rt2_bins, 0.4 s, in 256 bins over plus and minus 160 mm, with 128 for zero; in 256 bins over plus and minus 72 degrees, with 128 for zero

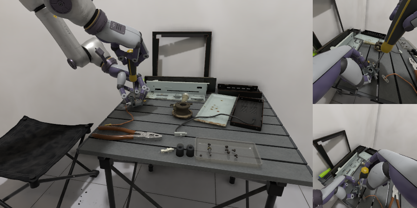R 567 24 178, 42 35 -84, 67 -74 3, 19, tips 14 32 137, 24 68 138, 6 67 137, -11 28 71. L 601 62 23, -30 -55 -78, -88 48 0, 31, tips 17 -29 136, 24 -73 137, 5 -79 137, -11 -28 70. Camera 145 -487 320, 66 63 -40, 69 -72 -1

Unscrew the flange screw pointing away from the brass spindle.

0 127 127 128 121 127 195 244 128 128 128 128 128 128 128 128 128 128 128 128 128 128 128 128 128 128 218 128 128 128 128 128 128 128 128 128 128 128 128
